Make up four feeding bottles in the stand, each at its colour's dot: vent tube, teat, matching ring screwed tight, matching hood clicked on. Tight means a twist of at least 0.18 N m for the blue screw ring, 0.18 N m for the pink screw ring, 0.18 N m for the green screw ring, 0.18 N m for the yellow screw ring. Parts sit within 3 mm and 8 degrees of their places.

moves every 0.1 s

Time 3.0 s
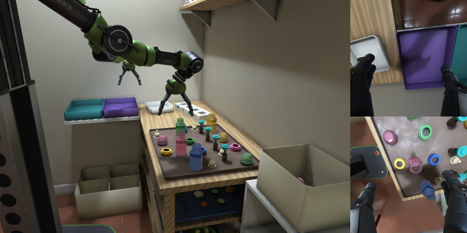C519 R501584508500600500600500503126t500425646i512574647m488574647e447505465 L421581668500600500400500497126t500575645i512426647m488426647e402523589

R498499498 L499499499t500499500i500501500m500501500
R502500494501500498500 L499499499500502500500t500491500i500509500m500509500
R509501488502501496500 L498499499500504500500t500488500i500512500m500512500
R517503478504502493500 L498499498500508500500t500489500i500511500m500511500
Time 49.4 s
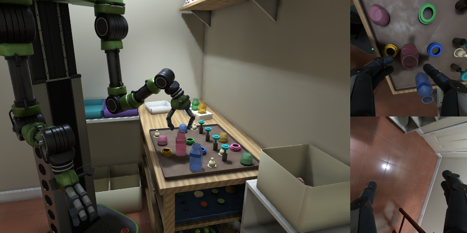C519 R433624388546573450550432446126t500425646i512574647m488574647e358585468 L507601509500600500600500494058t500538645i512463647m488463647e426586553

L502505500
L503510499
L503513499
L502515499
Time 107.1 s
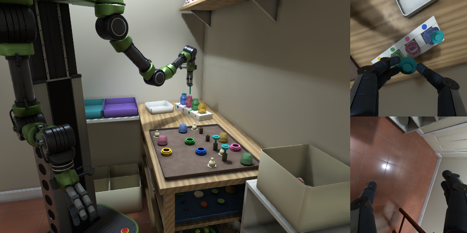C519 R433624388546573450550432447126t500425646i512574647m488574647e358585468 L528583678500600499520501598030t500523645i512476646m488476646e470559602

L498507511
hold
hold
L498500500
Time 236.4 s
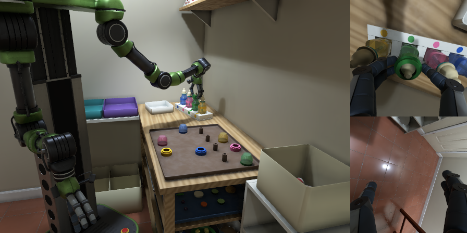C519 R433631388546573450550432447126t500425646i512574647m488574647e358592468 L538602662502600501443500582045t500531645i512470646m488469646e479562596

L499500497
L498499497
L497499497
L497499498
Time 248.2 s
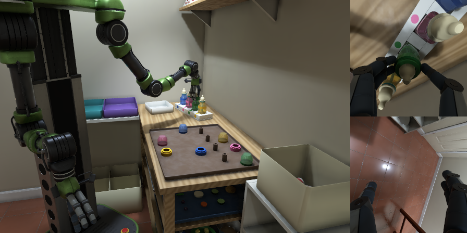C519 R433631388546573450550432447126t500425646i512574647m488574647e358592468 L538605662504600497552501585054t500535648i512465648m488463649e466573593

Lt500540498i500466499m500464497
hold
Li500486497m500487497
hold
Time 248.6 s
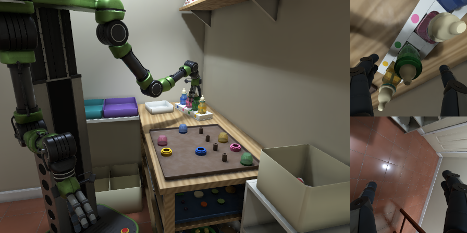C519 R433631388546573450550432447126t500425646i512574647m488574647e358592468 L538605662504600497552501585126t500574646i512431648m488428647e466573593

Lt500500499i500496499m500499500
L499499500500495500500t500491500i500511500m500511500
L498498500500488501500t500488500m500512500
L498498500500482501500t500488500i500511500m500511500
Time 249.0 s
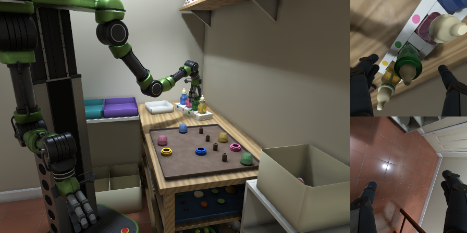C519 R433631388546573450550432447126t500425646i512574647m488574647e358592468 L538605662503600497548501588115t500567646i512436647m488435647e466573593

L498498500501479501500t500489499i500510499m500510499
L499498499501478502500t500489500i500510500m500511500
L499497499501477502500t500489500i500510500m500511500
L499497499500477502500t500488500i500511500m500512500
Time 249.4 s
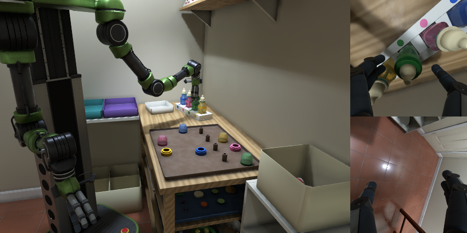C519 R433631388546573450550432447126t500425646i512574647m488574647e358592468 L538605662502600498525501597090t500554646i512447647m488447647e469572592

L498498500501477501500t500488500i500511500m500511500
L499498500501478501500t500498500i500501500m500501500
L499498500501478501500t500492500i500505500m500506500
L499498499501482502500t500499500i500501500m500501500
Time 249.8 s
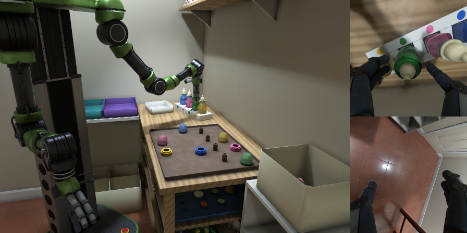C519 R433631388546573450550432447126t500425646i512574647m488574647e358592468 L538605662501600500499500600074t500545646i512454647m488455647e472570593

Lt500492499i500507499m500507499
L499499500500495501500t500499500i500503500m500502500
Lt500494500i500504500m500504500
Lt500502500i500501500m500499500
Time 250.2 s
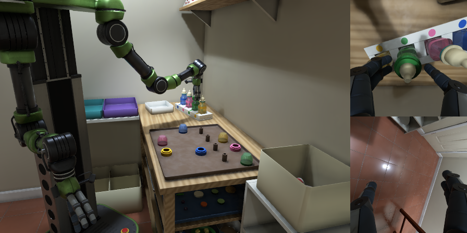C519 R433631388546573450550432447126t500425646i512574647m488574647e358592468 L538605662500600500489500599064t500540645i512459647m488459647e474568593

Li500499500m500499500
Lt500495500i500505500m500505500
Lt500495500m500505500
Lm500505500
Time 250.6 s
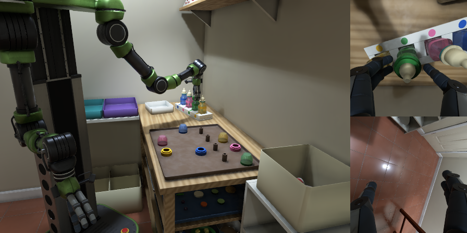C519 R433631388546573450550432447126t500425646i512574647m488574647e358592468 L538605662500600500489500599058t500537645i512462647m488462647e474568593

Lt500495500i500505500m500505500
Lt500495500i500505500m500505500
Lt500495500i500505500m500505500
Lt500495500i500505500m500505500
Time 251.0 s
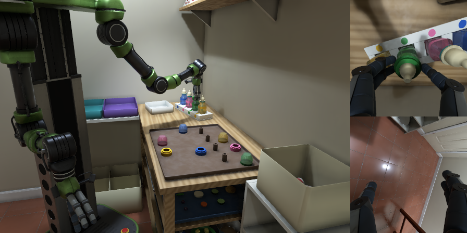C519 R433631388546573450550432447126t500425646i512574647m488574647e358592468 L538605662500600500489500599048t500532646i512468647m488466647e474568593

Lt500501500i500505500m500500499
Lt500497499i500502499m500502499
Lt500493498i500504499m500505499
Lt500489498i500506498m500507499
